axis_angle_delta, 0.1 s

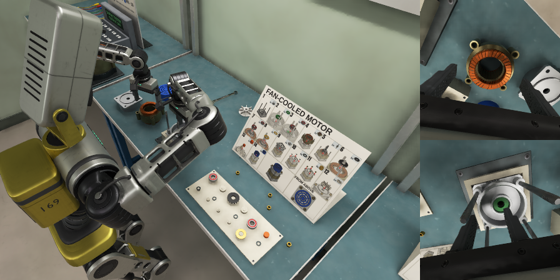R 435 47 119, 0 0 -100, 0 100 0, 47. L 411 288 104, 0 0 -100, -40 92 0, 110. Base. Camera 23 -614 863, 43 53 -73, 77 -64 0

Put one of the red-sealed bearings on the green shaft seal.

right position: -0.1 -0.4 0.0; rotation: -0.59 0.77 0.24 0.1
left position: 0.0 0.0 0.0
base: 0.0 0.0 0.0
